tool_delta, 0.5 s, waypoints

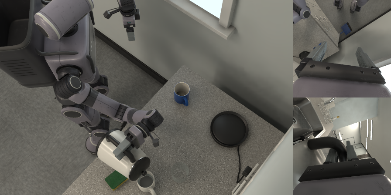R -200 1449 449, -69 0 -72, -8 -99 8, 28. L -153 1383 1004, 0 100 0, -7 0 100, 94. Camera 1756, -5 90 43, 100 6 0

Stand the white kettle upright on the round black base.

R514507499501500489472 L500501500
